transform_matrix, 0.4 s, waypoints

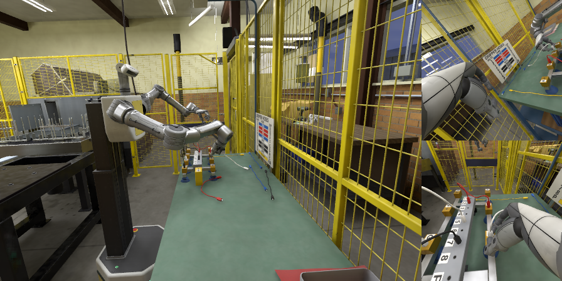R 590 -67 958, -52 14 -84, 35 94 -6, 3, tips 17 36 122, 19 61 124, 7 49 67, -11 46 60. L 575 477 1111, 37 -31 -88, -67 56 -48, 13, tips 16 -30 122, 18 -71 123, 7 -47 81, -10 -44 71. Base. Camera 550 -1419 1369, 3 97 -22, 100 -4 -4
right matrix: -0.778 0.348 -0.523 0.590 0.325 0.936 0.139 -0.067 0.538 -0.062 -0.841 0.958; gripper: 0.003; thumb: 0.017 0.036 0.122; index: 0.019 0.061 0.124; middle: 0.007 0.049 0.067; ring: -0.011 0.046 0.060
left matrix: -0.640 -0.675 0.368 0.575 -0.769 0.559 -0.312 0.477 0.005 -0.482 -0.876 1.111; gripper: 0.013; thumb: 0.016 -0.030 0.122; index: 0.018 -0.071 0.123; middle: 0.007 -0.047 0.081; ring: -0.010 -0.044 0.071
base: 0.000 0.000 0.000

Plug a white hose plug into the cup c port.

right matrix: -0.790 0.357 -0.498 0.591 0.338 0.932 0.133 -0.066 0.511 -0.064 -0.857 0.950; gripper: 0.000; thumb: 0.017 0.042 0.121; index: 0.020 0.056 0.121
left matrix: -0.640 -0.675 0.368 0.574 -0.769 0.559 -0.310 0.477 0.004 -0.481 -0.877 1.111; thumb: 0.017 -0.030 0.122
